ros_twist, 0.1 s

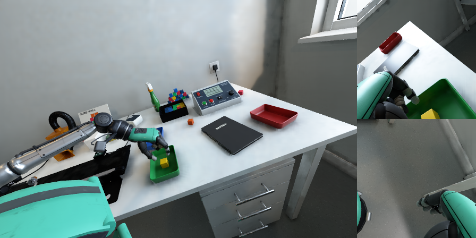R 168 -340 517, -33 0 -94, 94 0 -33, 96, tips 15 -12 123, 21 106 124, 4 106 125, -13 107 122, -28 104 102. L 349 420 800, 8 -10 -99, -79 60 -12, 23, tips 15 -20 124, 15 -73 126, 6 -43 74, -10 -40 66, -21 -39 60. Base. Head 48 15. Camera 233 69 1117, 50 72 -48, 69 -67 -28

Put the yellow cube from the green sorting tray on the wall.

right_twist: {linear: {x: 0.000, y: 0.000, z: 0.000}, angular: {x: 0.00, y: 0.00, z: 0.00}}
right_gripper: {position: 0.096}
right_thumb: {thumb_x: 0.000, thumb_y: 0.000, thumb_z: 0.000}
right_index: {index_x: 0.000, index_y: 0.000, index_z: 0.000}
right_middle: {middle_x: 0.000, middle_y: 0.000, middle_z: 0.000}
right_ring: {ring_x: 0.000, ring_y: 0.000, ring_z: 0.000}
right_little: {little_x: 0.000, little_y: 0.000, little_z: 0.000}
left_twist: {linear: {x: -0.003, y: -0.003, z: -0.029}, angular: {x: 0.00, y: 0.00, z: 0.04}}
left_gripper: {position: 0.015}
left_thumb: {thumb_x: 0.000, thumb_y: 0.000, thumb_z: 0.000}
left_index: {index_x: 0.000, index_y: 0.000, index_z: 0.000}
left_middle: {middle_x: 0.000, middle_y: 0.000, middle_z: 0.000}
left_ring: {ring_x: 0.000, ring_y: 0.000, ring_z: 0.000}
left_little: {little_x: 0.000, little_y: 0.000, little_z: 0.000}
cmd_vel: {linear: {x: 0.000, y: 0.000}, angular: {z: 0.00}}
head: {pan: 0.00, tilt: 0.00}
